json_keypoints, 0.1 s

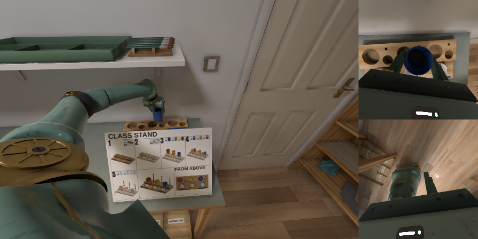R 361 -271 142, 5 0 -100, 0 -100 0, 30. L 529 596 156, 36 21 -91, 50 -86 0, 63. Base. Head 41 39. Camera 116 56 628, 58 51 -63, 66 -75 0
{"right": {"points": [355.1, -270.7, 262.2, 361.0, -246.0, 142.3, 361.2, -295.8, 142.4]}, "left": {"points": [485.3, 570.8, 265.3, 549.7, 560.0, 156.4, 508.0, 631.8, 156.3]}, "base": [0.0, 0.0, 0.000], "head": [0.722, 0.682]}

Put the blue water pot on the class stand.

{"right": {"points": [354.8, -270.3, 262.4, 360.8, -245.7, 142.5, 360.9, -295.5, 142.6]}, "left": {"points": [485.0, 571.2, 265.3, 548.1, 562.7, 156.4, 509.2, 629.7, 156.2]}, "base": [15.1, -12.4, 0.000]}
